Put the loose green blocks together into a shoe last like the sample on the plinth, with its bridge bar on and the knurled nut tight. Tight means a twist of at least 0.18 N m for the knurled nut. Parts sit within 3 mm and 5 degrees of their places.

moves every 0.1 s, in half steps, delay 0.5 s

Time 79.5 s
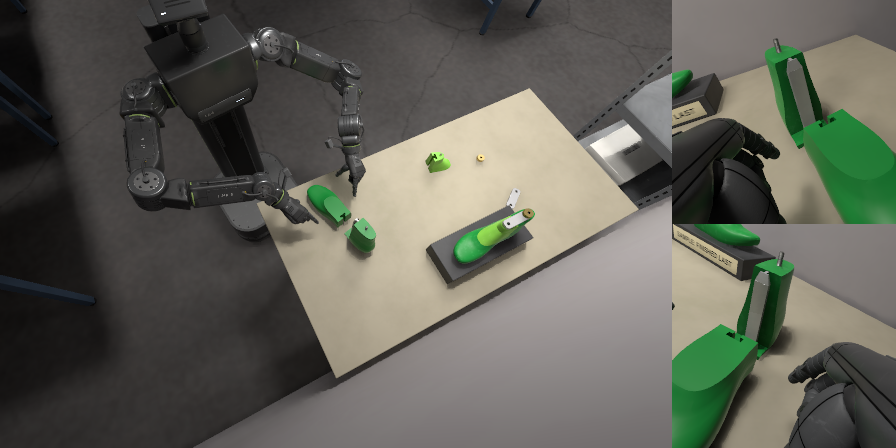C569 R489754359528591529571501429061t513489603i512589604m505537562r492534556l482533550e385697348 L520754384470592473437502577061t512511603i513411604m505464563r492466556l482467550e518733489

hold
hold
hold
hold
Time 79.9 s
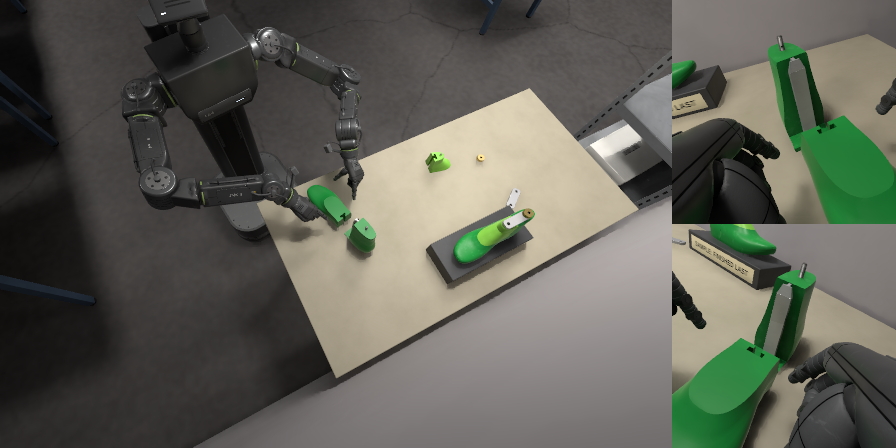C569 R494754361529591531573500432061t513489603i512589604m505537562r492534556l482533550e391699350 L519754382469591472433500574061t512511603i513411604m505464563r492466556l482467550e517735485

hold
R496498500 L496498502
R494498499
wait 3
R497504501 L496502500
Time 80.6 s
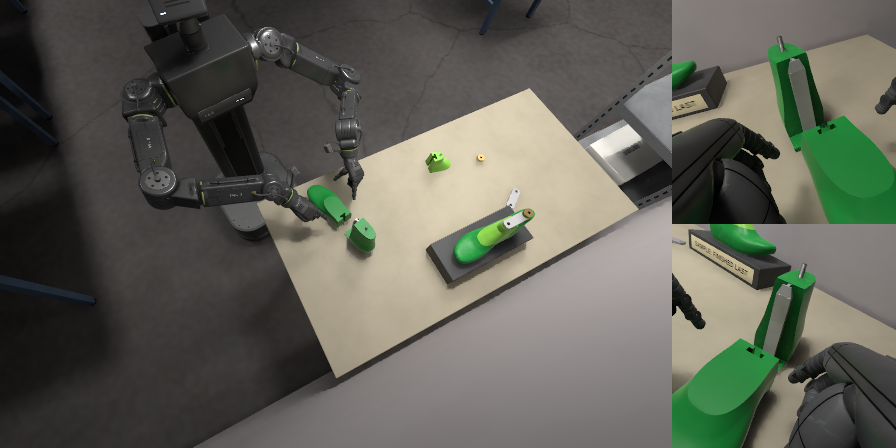C569 R494754360528591531573500432061t513489603i512589604m505537562r492534556l482533550e391699350 L519754382469591472433500574061t512511603i513411604m505464563r492466556l482467550e517735485

R501522503498500499500 L492520498
R501544506 L489542495498500499500
R505558508497502498500e518534509 L487560494
R507562511 L485566493
R507554511 L485560493498500499500
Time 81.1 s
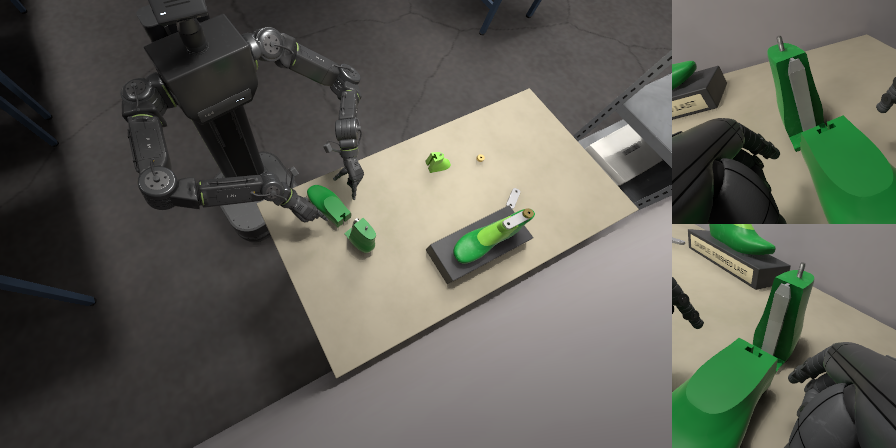C569 R494754360528591531573500432061t513489603i512589604m505537562r492534556l482533550e391699350 L519754382469591472433500574061t512511603i513411604m505464563r492466556l482467550e517735485

R505542510 L485546493
R505524510 L488526493
R507508511 L486510492
R511502513 L485500491
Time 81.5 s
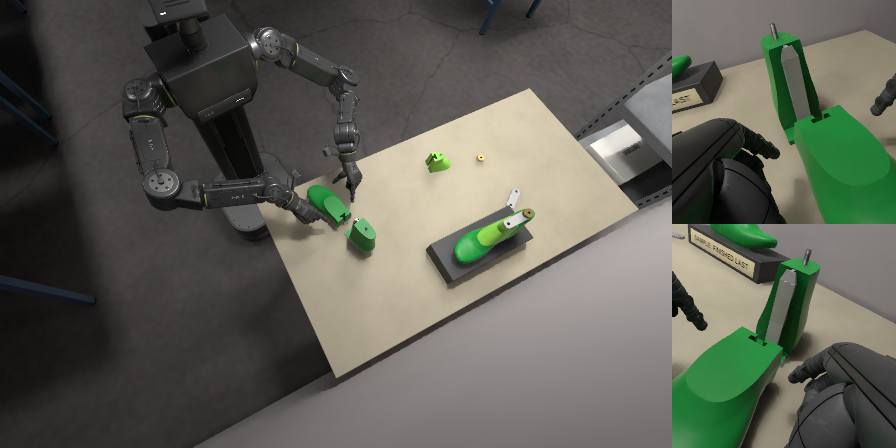C569 R494761361529591530573499432061t513489603i512589604m505537562r492534556l482533550e392703350 L518760381469591471433501574061t512511603i513411604m505464563r492466556l482467550e516738486

R512500515 L483498490
R512498515 L482498487
R512498515 L481498486t502500500
R512498515t504501501i502500500 L480498487
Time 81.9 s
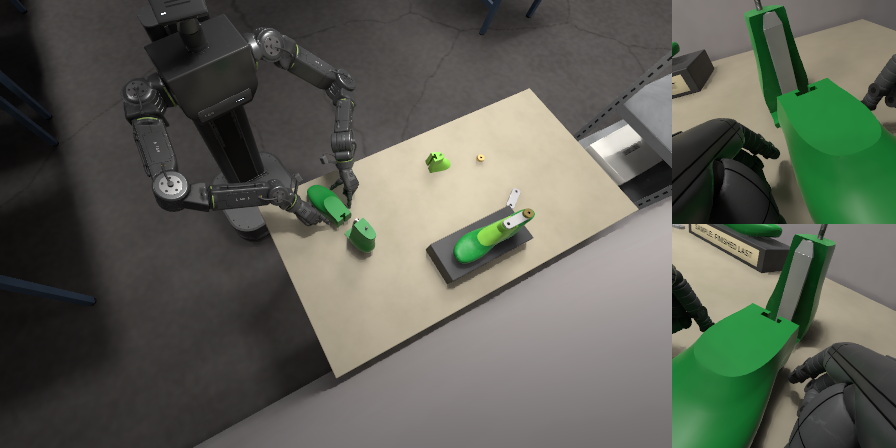C569 R496769362529591529573498431061t513489603i512589604m505537562r492534556l482533550e394708352 L516769380469590470433502574061t512511603i513411604m505464563r492466556l482467550e513742486

R512498515t507502502 L481498488500500500500t508499501
Rt509503502i505499501 Lt511498502i505501501
Rt511504502i506499501 L485498491t513497502i506502502
Rt513504502i507498502 Lt515497502i507503502
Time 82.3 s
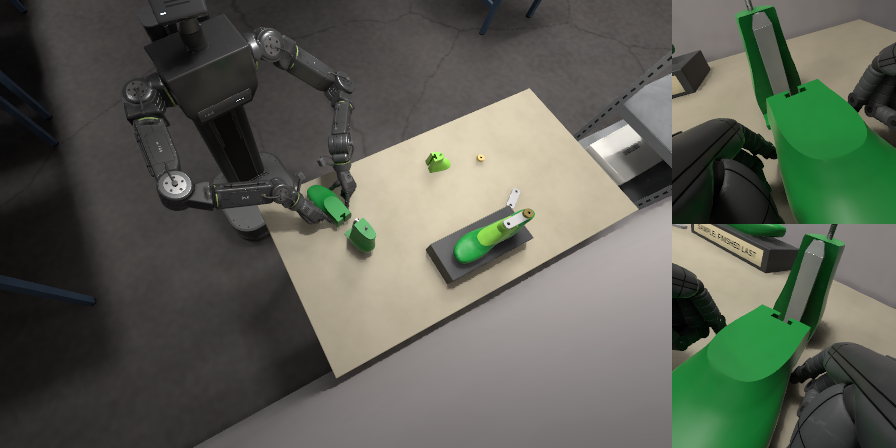C569 R498769364529591529573499431062t508488602i510589603m505537562r492534556l482533550e397709353 L513770378470591471433502574062t508511603i511411603m505464563r492466556l482467550e512743483

Rt515504502i508498502 L485498493t517496503i508504503
Rt517504502i509497502 Li509505503
Rt517505502i509496502 Lt518495503i509505503
Rt518505502i510496502 Lt521495503i510506504
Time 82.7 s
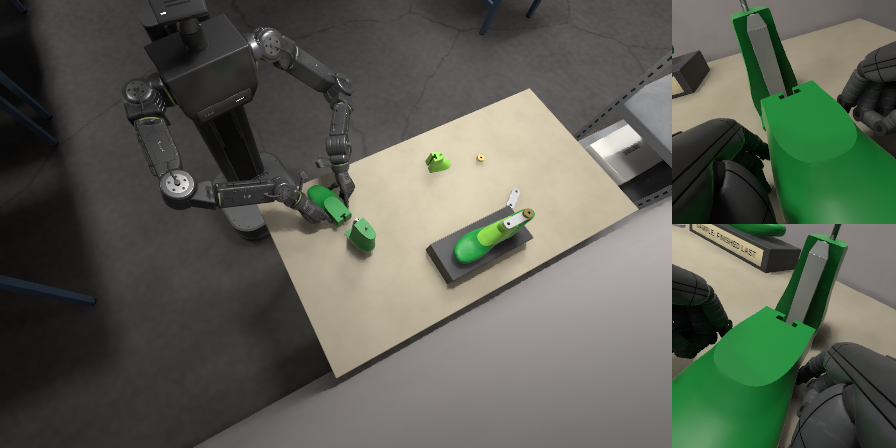C569 R499769365529591528572499430063t505488602i508590602m505537562r492534556l482533550e398709354 L512770377470591471432502574064t504513601i508409602m505464563r492466556l482467550e512744482

R507496516t519506502i511496502 Lt522494503i511507504
Ri512496502 Lt523494503
Rt519507502 Lt522492503i511507504
Rt521508502i512496502 Lt524492503i512507504
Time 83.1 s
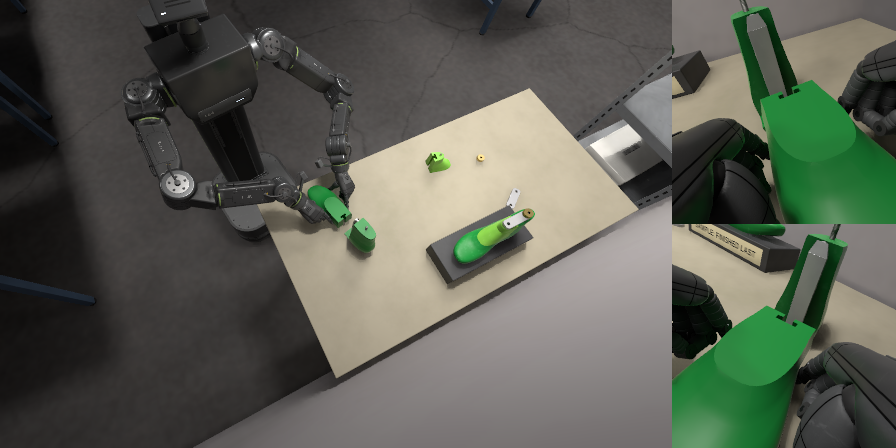C569 R499769364529591528572499430063t506488602i509590603m505537562r492534556l482533550e398709354 L512770377470591471432502574064t505512602i508408602m505464563r492466556l482467550e512744482

Rt520508502i512496502 Lt524491503i512508504
Rt517508502i512497502 Lt525490503
R509494520t515508502i513497502 Lt525489503i512508504
R509490520 L483492490t524488503
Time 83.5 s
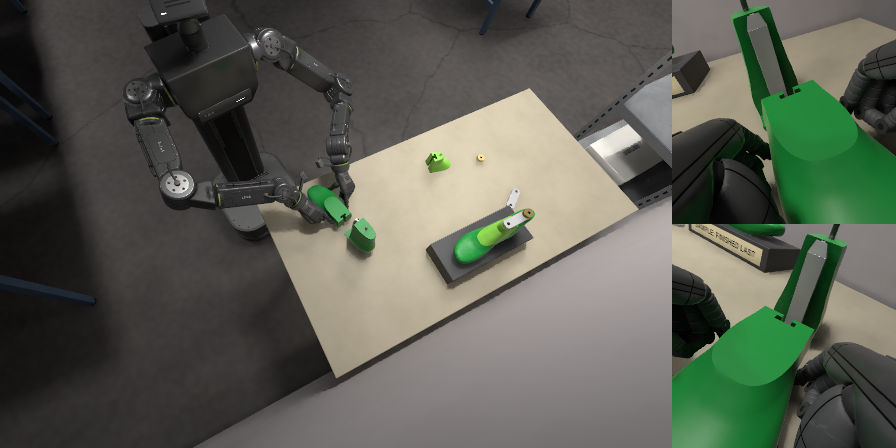C569 R499769364529591528572499430063t507487601i510589603m505537562r492534556l482533550e398709354 L513770377470591471432502574064t507513601i510409603m505464563r492466556l482467550e512744482

R509484520t515507503 L483486490t524487503i513508504
R509476520t515507503i514495503 L483480490t523487502
R508468521t513506503 L482470491t522487502i512510504
R508460521t513506502i515493503e511478502 L482460491t522487502i512510504
R506450520t512506502e507470500 L483448490t522486502
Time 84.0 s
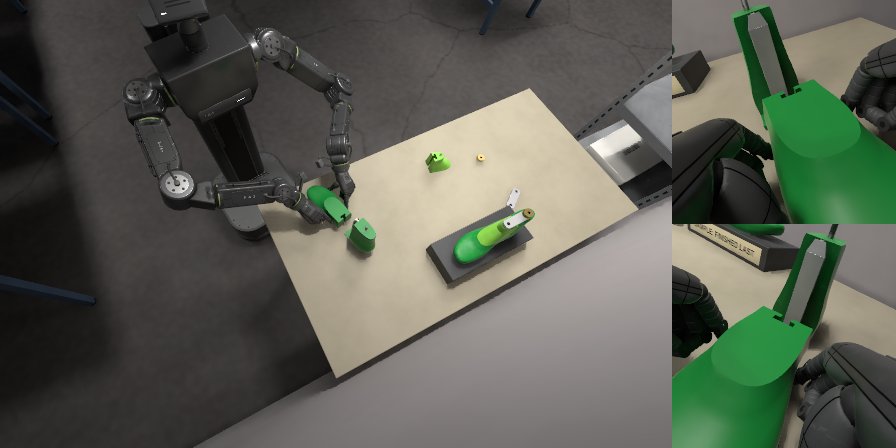C569 R499769364529591528572499430063t505487601i511589603m505537562r492534556l482533550e397709353 L513770377471591471432502574064t511514602i511410603m505464563r492466556l482467550e512743483

R506440520t512505502e506466499 L483440490i512511504
R505434522500494496500i515491503e506464499 L483432490t521486502
R508430521t514503502i515490504 L485428491e514476473
R508430521 L485428491t520486502e520464475
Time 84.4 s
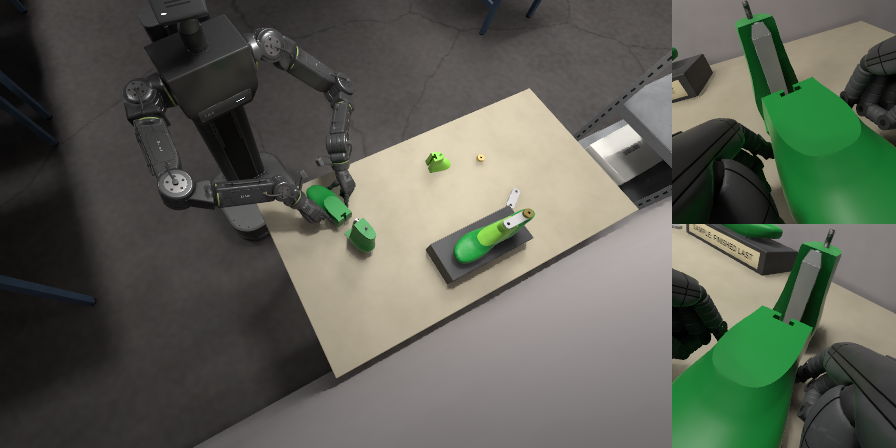C569 R499766364529591528571499430062t502489601i511591603m505537562r492534556l482533550e397707353 L513767377471591471432502573064t513513602i512410603m505464563r492466556l482467550e512743483

R508434521i516489504 L484434492t520485502e523456479
R507446523i516488504 L482444491i513510503e521460480
R505454522i516488504 L483454490e516468482
R506468520i516488504 L483466490t520484502i513510503e512474484
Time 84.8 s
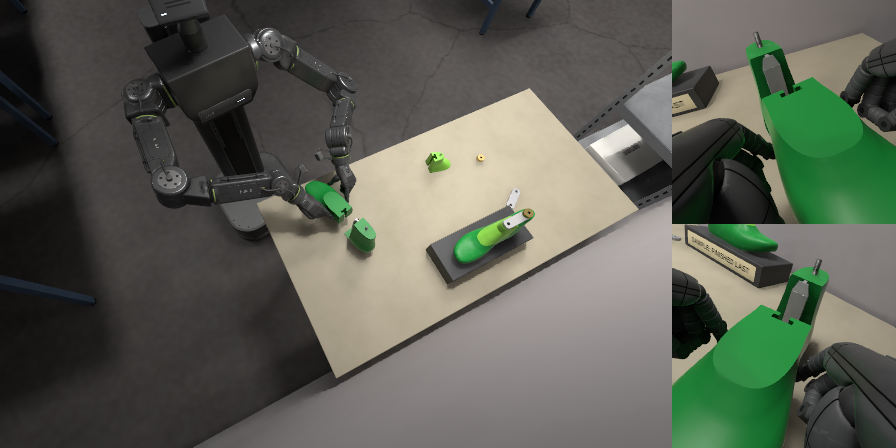C569 R499756364530591528571499430062t500490601i511592602m505537562r492534556l482533550e397701352 L513757377471591470432502573062t513512603i512411604m505464563r492466556l482467550e514740481

R507478519t515505503i516488504 L482478491e508482486
R509488520 Lt519488501i513506502e505490489
Ri516488504 Li514505502
Li514504501
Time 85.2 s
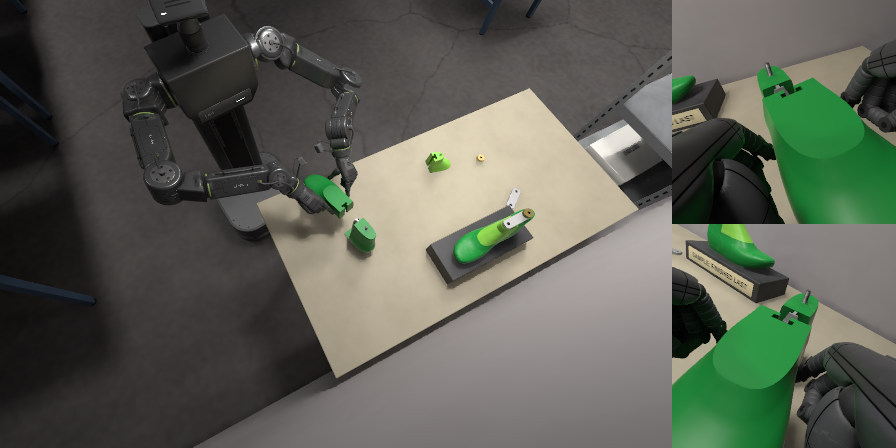C569 R499746364530591528571499430062t499489600i511591603m505537562r492534556l482533550e396695352 L513747377471591471432502573061t514511603i512413604m505464563r492466556l482467550e518733479

Ri516488504 Lt518489501
Ri516487504 Lt516490501i514504501
R506496520
Lt515491502i514503501
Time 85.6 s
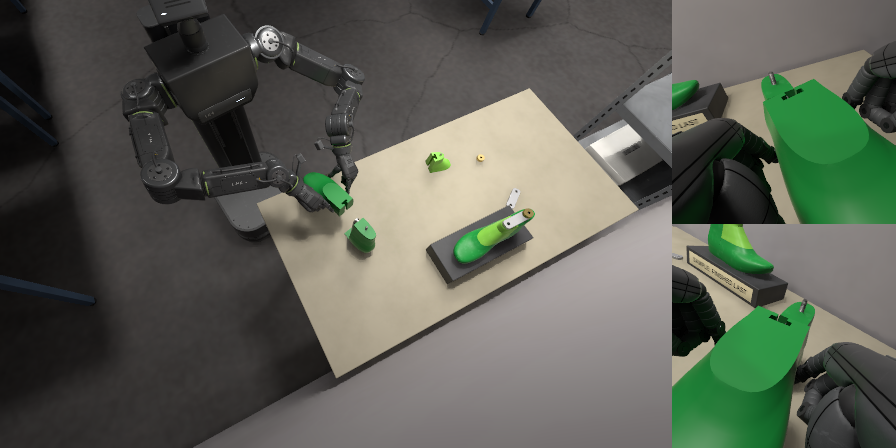C569 R499743364530591528571498430062t499488600i511590603m505537562r492534556l482533550e395692352 L513744377471591471432502573058t515509604i512414605m505464563r492466556l482467550e520729479

Li514502501
Lt516491502
Lt516492502i515501500
R507492519 L483490490i515501500
R510482518i516487503 L485480486t515493502i515500500e503490483
R515472514503494499500 L491468480499506502500i515499499e507478476
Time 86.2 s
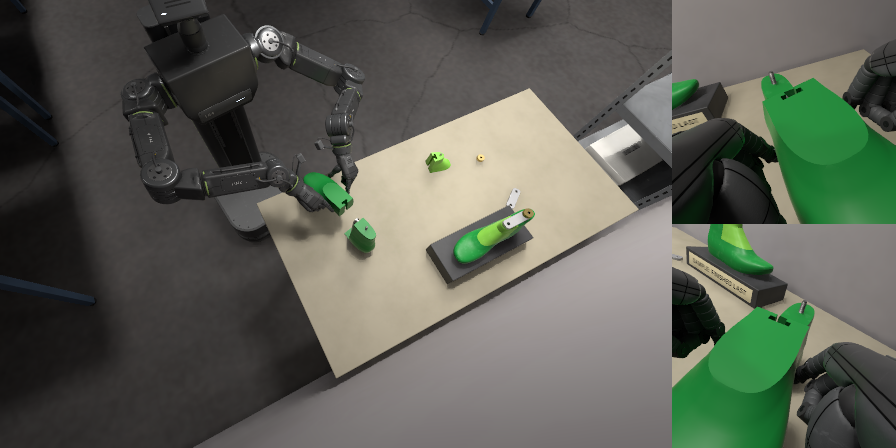C569 R499743364530591528571498430062t499489600i511589604m505537562r492534556l482533550e395692352 L513744377471591471432501573057t513509604i512414605m505464563r492466556l482467550e520729479

R523462505507498500500 L500460474502508501500t515494501i516498499e512462465
R532460498510500499500i516485504 L508456465506512501500i516498499e513454456
R539464494512502500500 L516458458506514501500t516495501i516498499e511450451
R543474491510500499500 L519468458505512503500t516496500i516497498e509452451
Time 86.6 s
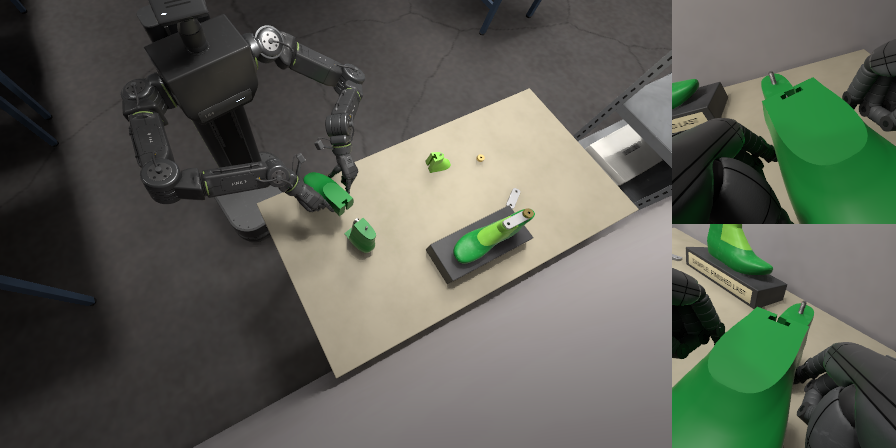C569 R499743364530591528571498430062t499489600i511589603m505537562r492534556l482533550e395692352 L513743377471591471431501573057t513508604i513413605m505464563r492466556l482467550e521729479

R542484493506498499500 L518480459501510503500t516497500e505464461
R538492495503496499500 L513492463i516497498
R532498498 L507498466t517498500
R524500503 L499500471496506502500t517499500i517496498
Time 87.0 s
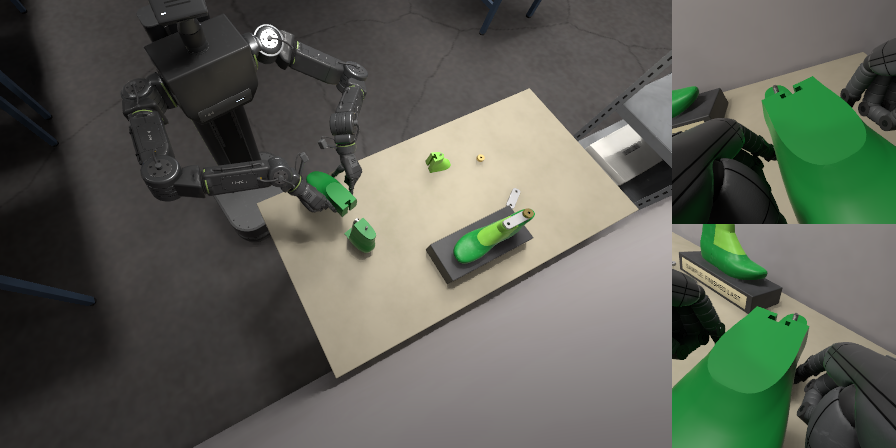C569 R502737361530591530569501428061t499489600i511589603m505537562r492534556l482533550e397690352 L516738374469592475433498574057t512507604i513412604m505464563r492466556l482467550e523723476

R517500510501494498500
Rt515504503 Lt517500499
Li517495497
Lt517501499
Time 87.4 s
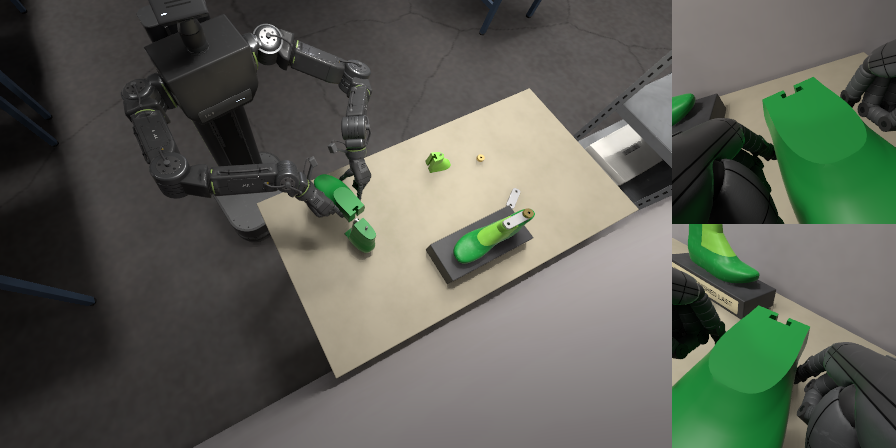C569 R508735356530590531567503426061t499489600i511589603m505537562r492534556l482533550e402690355 L522735369468592478436495576057t512507604i513411604m505464563r492466556l482467550e524716470

R508496521501494498500 Lt517502499i517494497
Li517494497
Lt517503498
Lt517504498i517493496
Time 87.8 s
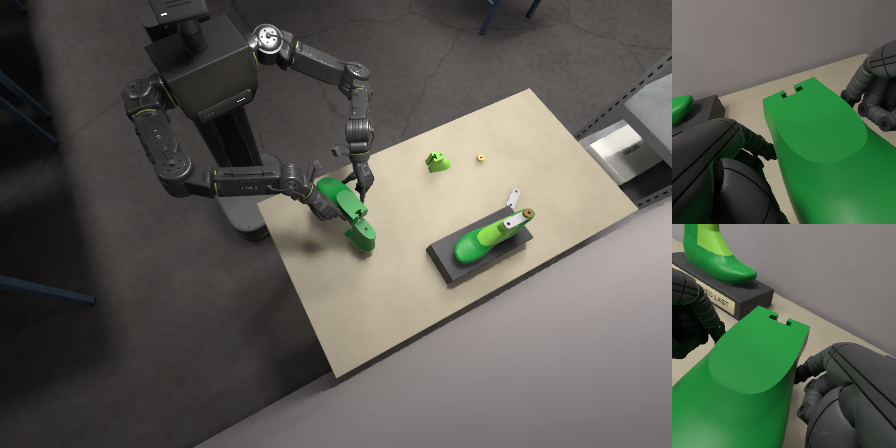C569 R509736354530590531567504425061t499489600i511589603m505537562r492534556l482533550e404691356 L524736367467592478436495577058t513508604i513411604m505464563r492466556l482467550e524716468

hold
Lt517505498
Li517492496
Lt518505497i517492496
Lt518506497i517492496
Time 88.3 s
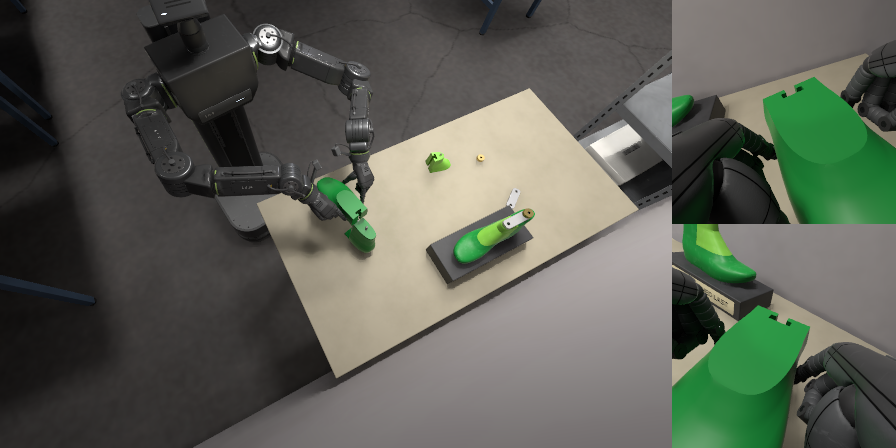C569 R509736354530590531566503425061t499489600i511589603m505537562r492534556l482533550e404691356 L524736367467592478436495577058t512508604i513411604m505464563r492466556l482467550e524716468

Li517491496
Lt517507496i517491495
Li517491495
Lt518508496i517491495
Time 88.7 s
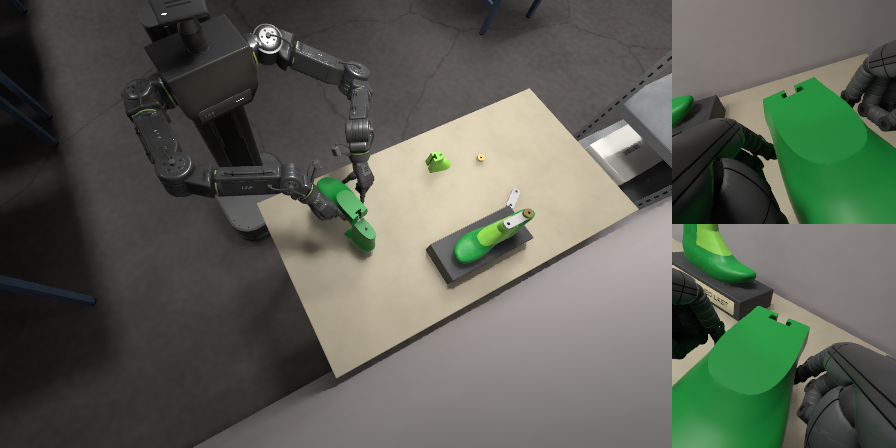C569 R509736354530590531566503425061t499489600i511589603m505537562r492534556l482533550e404691356 L524736367467592478436495576058t512508604i513411604m505464563r492466556l482467550e524716468

hold
hold
Lt517496501i517497498
Rt503500501 L485498493498506499500t500494503i517501500
Rt499498501i512503500 Lt488494503i515509504
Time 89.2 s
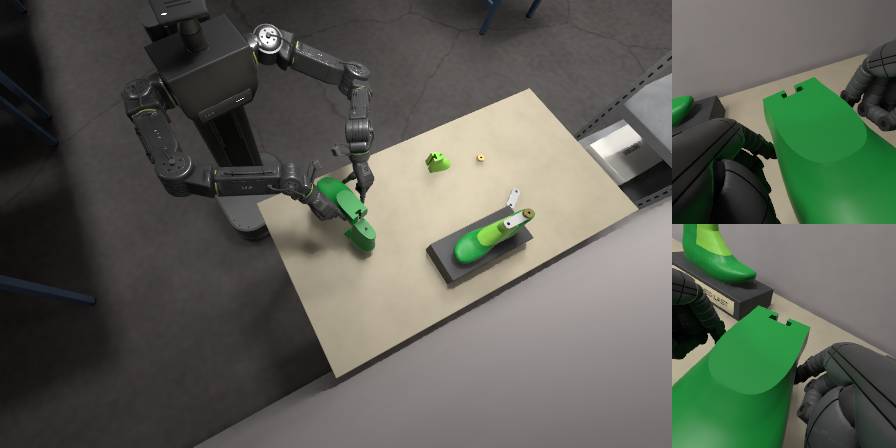C569 R509736354530590531566503425061t499489600i511589603m505537562r492534556l482533550e404691356 L524736367467592478436496577060t513509603i513411604m505464563r492466556l482467550e524716469

Rt500497500i511508499 Lt484495503i513513507
Rt502498500i510512499 L482502496i512516508
Rt500499500i509515498 Li510519508
Ri509517498 Li509521509
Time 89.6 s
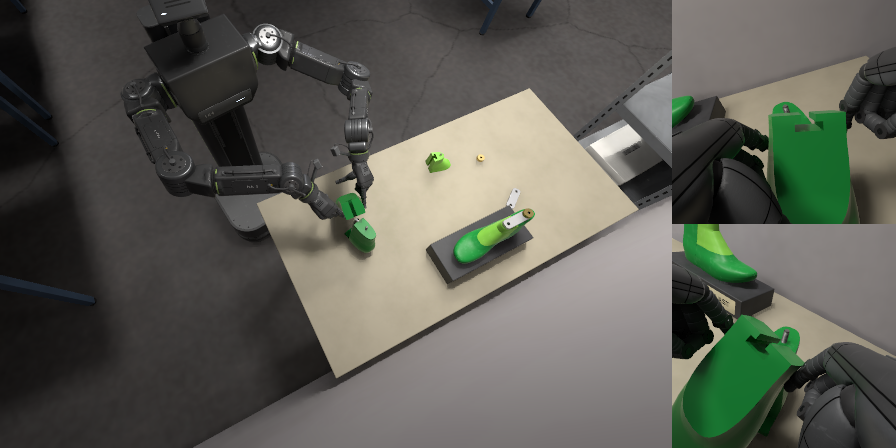C569 R510736356530590531566504425048t514493603i517569608m505537562r492534556l482533550e405691357 L524735367467591476435496576075t530516600i516395595m505464562r492466556l482467550e524716468

Rt499500500i508520497 Lt499500500i508523509
Ri508522496 Li508524509
Ri507524495 Li507525509
Ri507525495 Li507526509
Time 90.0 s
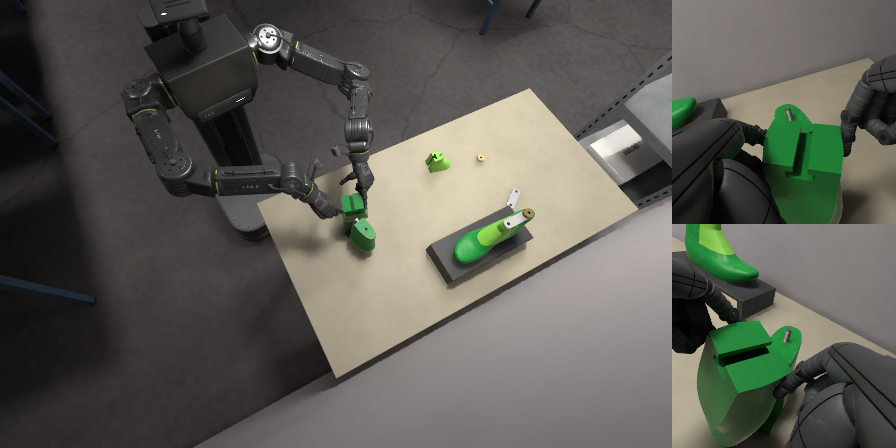C569 R510736355530590532567504425049t513490603i518566608m505537562r492534556l482533550e405691357 L524735366468591476435497576069t515511603i517395596m505464562r492466556l482467550e524716468

Ri508523495 Li507527509
Ri507520495 Li508527508
Ri509516495 Li508526507
Ri510511497
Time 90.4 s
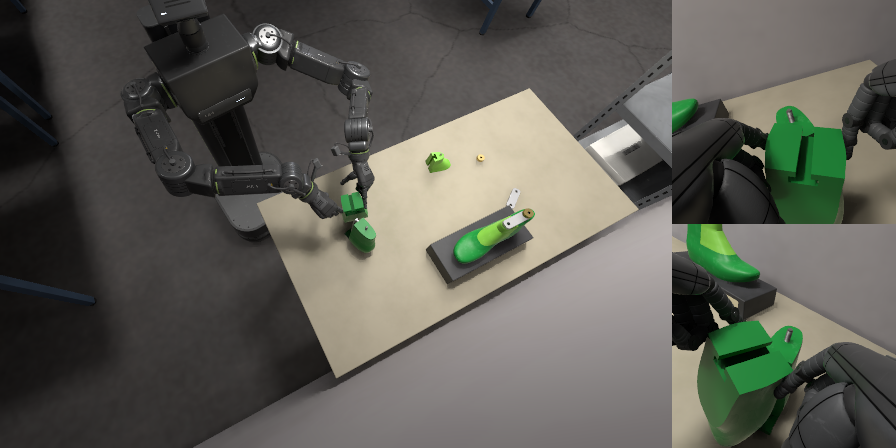C569 R510736356530590532567504426050t513490603i518568608m505537562r492534556l482533550e405691356 L524734366468591475434498575067t513511603i516399599m505464562r492466556l482467550e524716468

Ri512504499
Ri512494503 Li508502500
Ri497493503 Li504492498
Ri494496502 Li498484497
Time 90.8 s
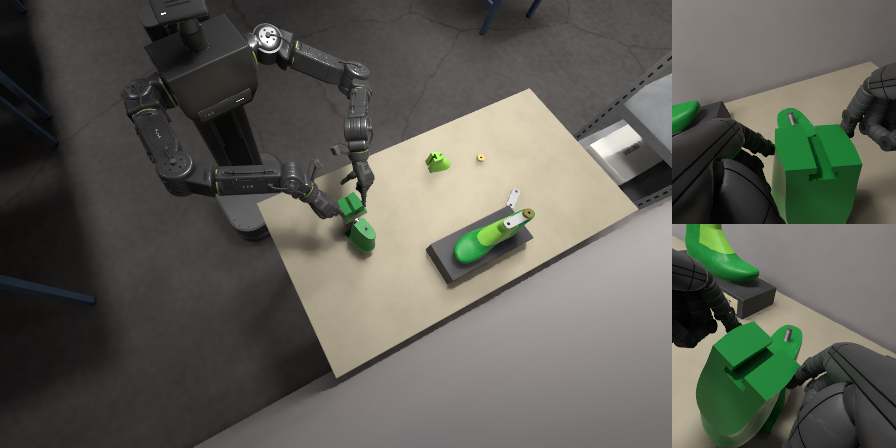C569 R510736356529590532566505425058t513490603i512584605m505537562r492534556l482533550e405691357 L524734366469592474434499575063t513511603i513408602m505464562r492466556l482467550e524716468

Ri493497501 Li494481496
Ri495498501 Li493484496
Ri497499500 Li495490497
hold
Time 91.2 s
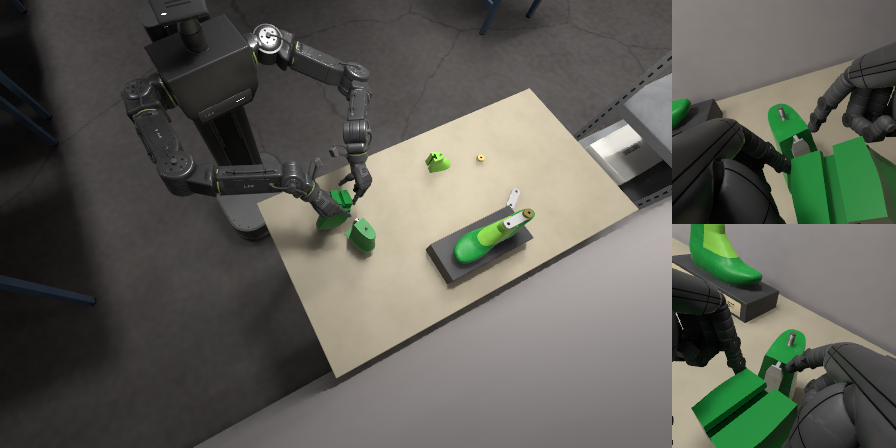C569 R511735357530590532568504427062t513490603i522593602m505537562r492534556l482533550e405691357 L522735366467592477437497577050t513511603i521433609m505464562r492466556l482467550e523716467

hold
hold
hold
hold
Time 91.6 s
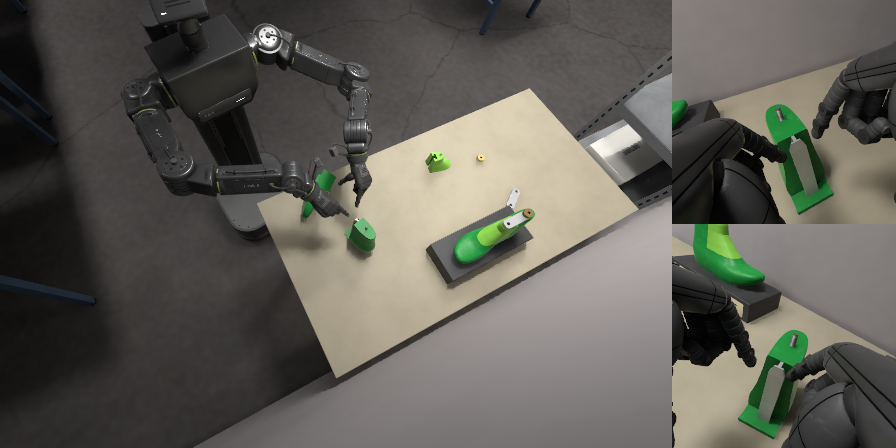C569 R511735357530590532568504427061t513490603i514589604m505537562r492534556l482533550e405691357 L522735366467591477438497578060t513511603i515413605m505464562r492466556l482467550e523716467

hold
hold
hold
R497502501498498499500 L497502501
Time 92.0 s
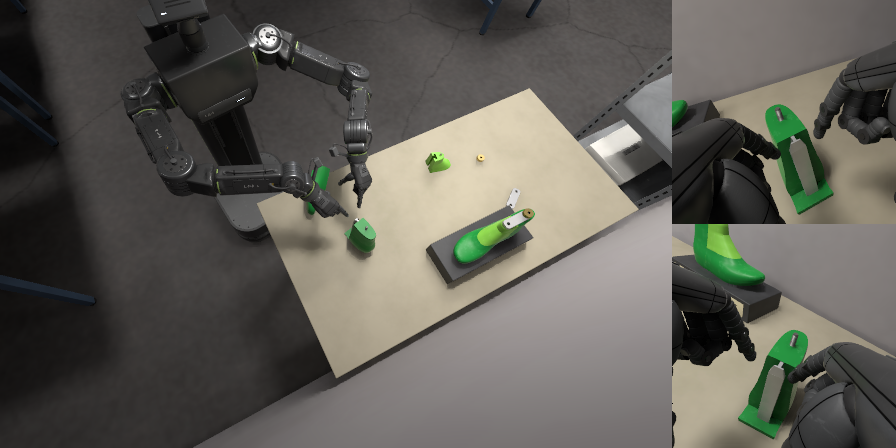C569 R511735357530590532569503427060t513490603i513589604m505537562r492534556l482533550e405691357 L522735366467591477438497578061t513511603i513411604m505464562r492466556l482467550e523716467

R499504502 L500504500498498499500
R497506501498498499500 L500506500
R497506501 L498506499
R496506502 L497506501
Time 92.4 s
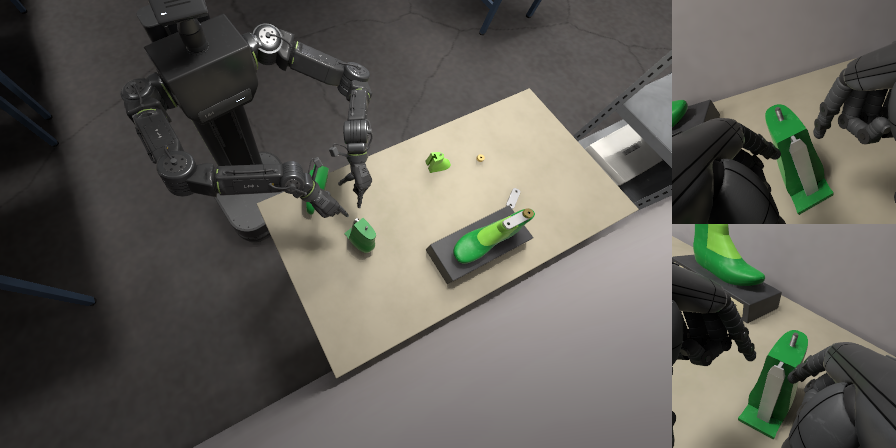C569 R511735357530590532569503427060t513490603i513589604m505537562r492534556l482533550e405691357 L522735366467591477438497578061t513511603i513411604m505464562r492466556l482467550e523716467

R495504504 L494504501
R494502506 L493504503
R494502506
L495502504
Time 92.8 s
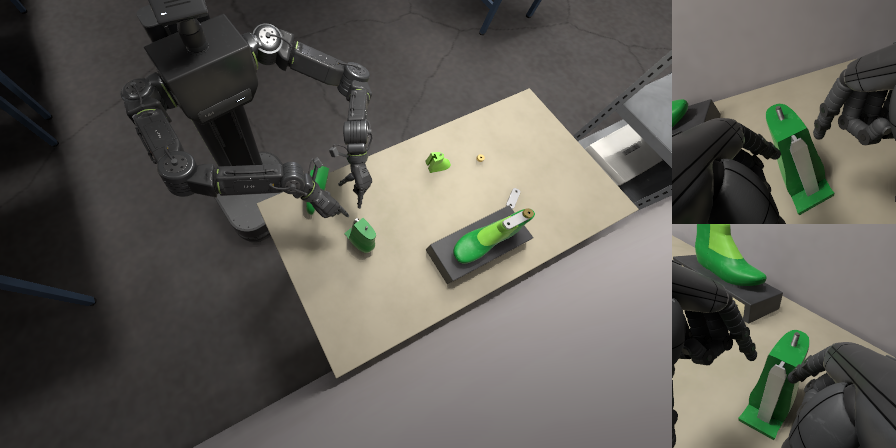C569 R511736357530590532569503428060t513490603i513589604m505537562r492534556l482533550e405691357 L522736366467591477437497578061t513511603i513411604m505464562r492466556l482467550e523717468

R493502503 L495500504
R494502501 L495502504
R497504501 L497504501
R498508499 L498508499
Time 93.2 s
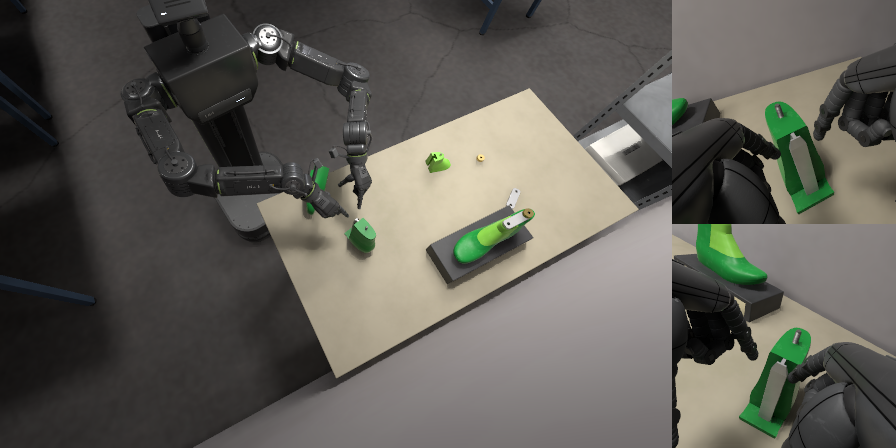C569 R511737357530590532569502428060t513490603i513589604m505537562r492534556l482533550e405692357 L522737366467591476437497578061t513511603i513411604m505464562r492466556l482467550e523717468

R500510500 L498510499
R498508499 L497508498
R497504501
hold
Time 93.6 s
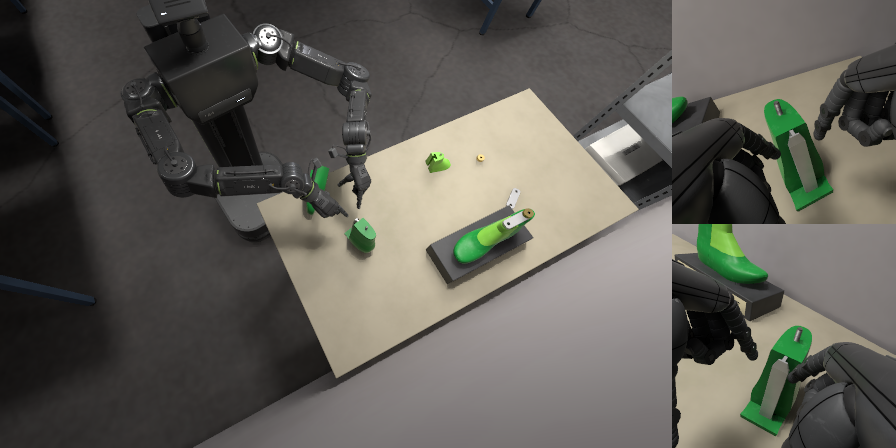C569 R510738358530590532569502428060t513490603i513589604m505537562r492534556l482533550e405692357 L522738366467591476437497578061t513511603i513411604m505464562r492466556l482467550e523718469

hold
hold
hold
hold
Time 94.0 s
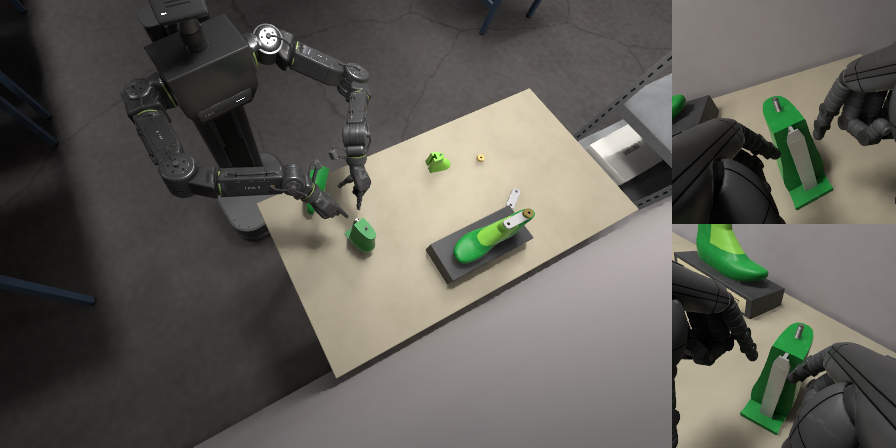C569 R511740357530590532569503428060t513490603i513589604m505537562r492534556l482533550e405693357 L522740366467591476437497578061t513511603i513411604m505464562r492466556l482467550e523718469

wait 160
R497492501e503494502 L497492501e499494497
R497480501e503482502 L497480501e499482497
R496464502e503468502 L497464501e499466497
R496450502e502458501 L496450502e499456497
R496438502e502450501 L496438502e500448496
R497438501e502450501 L497440501e500448496
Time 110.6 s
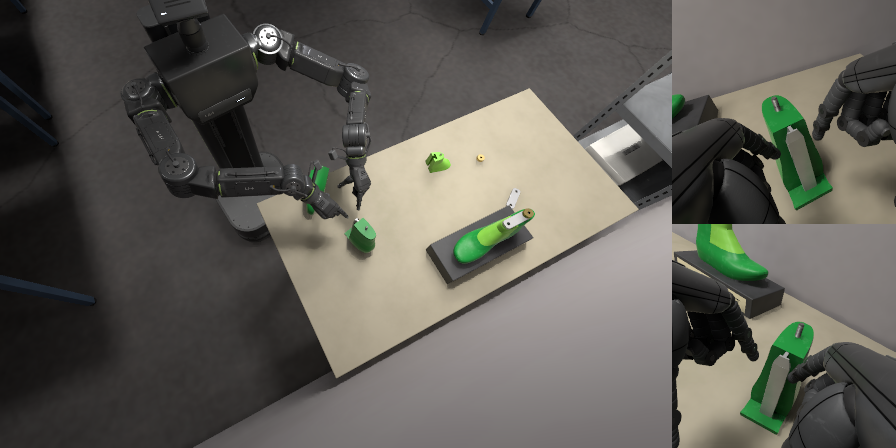C569 R511740357530590532569503428060t513490603i513589604m505537562r492534556l482533550e405693357 L522740366467591476437497578061t513511603i513411604m505464562r492466556l482467550e523718468

R497446501e502454501 L497446501e499452497
R497452501e502454501 L497452501e499454497
R497452501e502456501 L497450501e499454497
R494452501e502456501 L497452501e499454497
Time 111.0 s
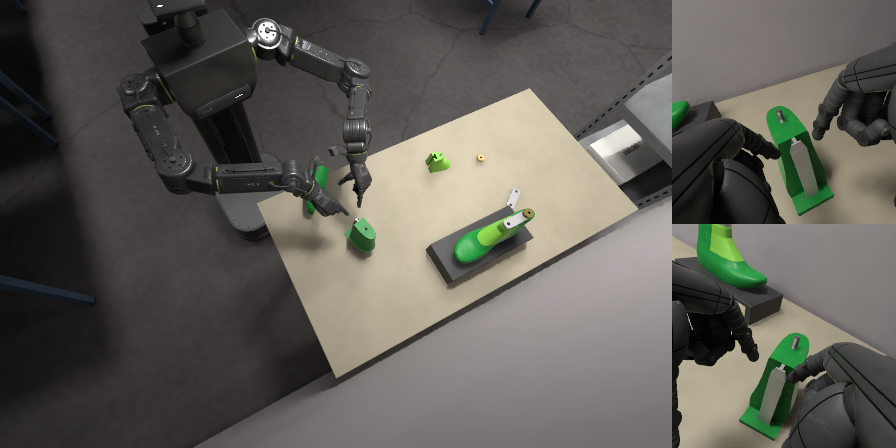C569 R511733357530590532569502428060t513490603i513589604m505537562r492534556l482533550e405688357 L522733366467591476437497578061t513511603i513411604m505464562r492466556l482467550e523713468

R494452501e502456501 L497450501e499454497
R494454501e502458501 L497454501e498456496
R497450501e503454502 L497450501e498452496
R497448501e503450502 L497448501e499450497
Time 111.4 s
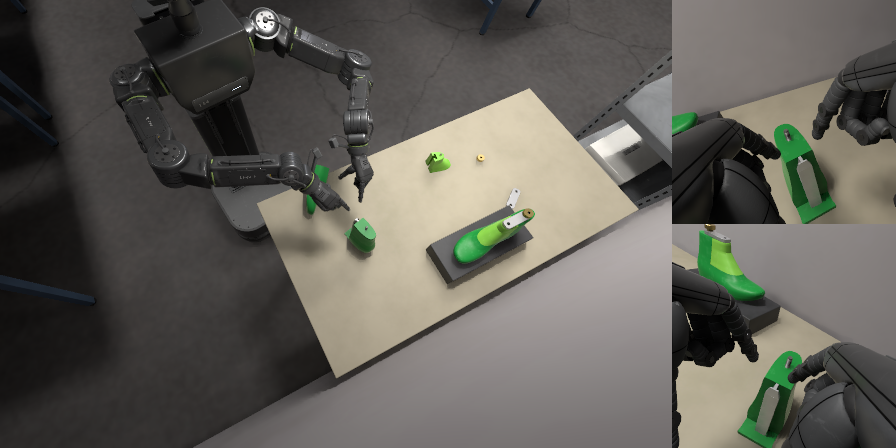C569 R511724357530590532569502428060t513490603i513589604m505537562r492534556l482533550e405679357 L522724366467591476437497578061t513511603i513411604m505464562r492466556l482467550e523705468

R497450501e503454502 L496450500e499452497
R496452502e502456501 L496452500e499454497
R496460502e503460502 L496460500e498458499
R497472501e503470502 L497472501e498466499
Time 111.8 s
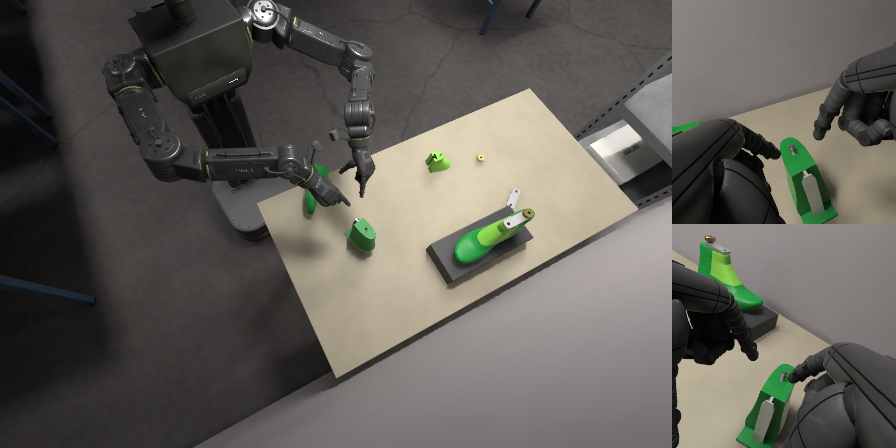C569 R511714357530590532569502428060t513490603i513589604m505537562r492534556l482533550e405669357 L522715366467591476437497578061t513511603i513411604m505464562r492466556l482467550e523694468

hold
R497494501
hold
hold
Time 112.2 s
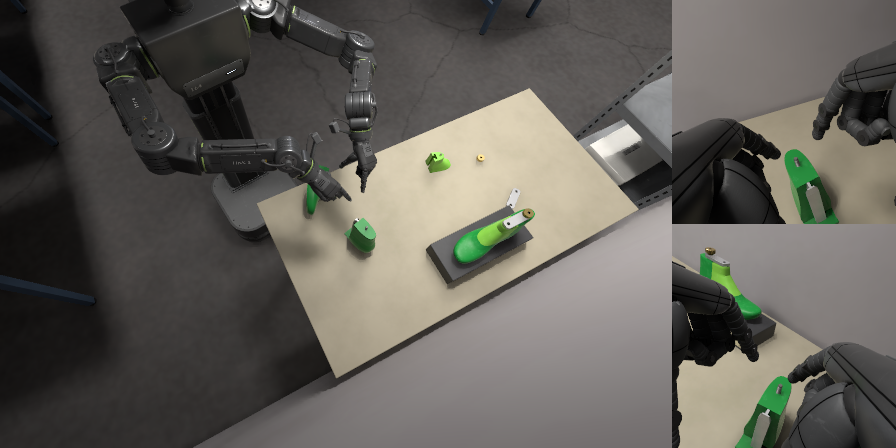C569 R511707357530590532569502428060t513490603i513589604m505537562r492534556l482533550e405662357 L522707366467591476437497578061t513511603i513411604m505464562r492466556l482467550e523688468

hold
hold
L496496502
hold
hold
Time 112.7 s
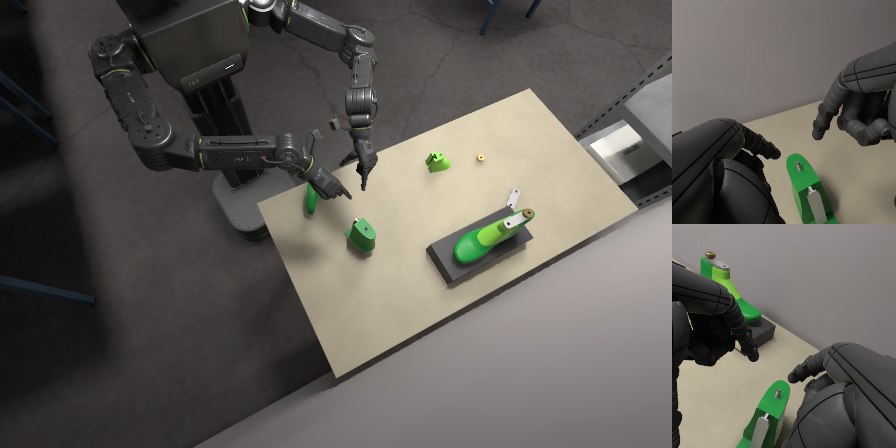C569 R511705357530590532569503428060t513490603i513589604m505537562r492534556l482533550e405658357 L522705366467591476437497578061t513511603i513411604m505464562r492466556l482467550e523683469

B501503499
B504509495
B507517491
B510524487
B514532482
R502500504 B517539478
B520545475
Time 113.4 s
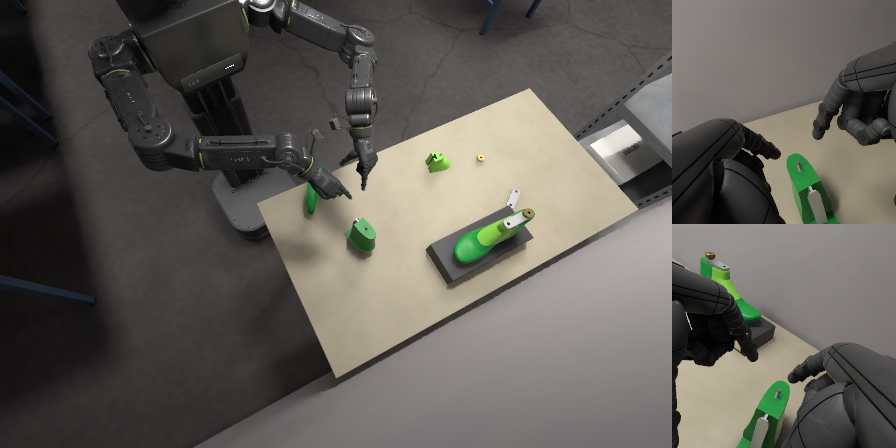C569 R511705357530590532569502428060t513490603i513589604m505537562r492534556l482533550e406658357 L522705366467591476437497578061t513511603i513411604m505464562r492466556l482467550e524683469

B522549473
B524554470
B526557468
B527559467
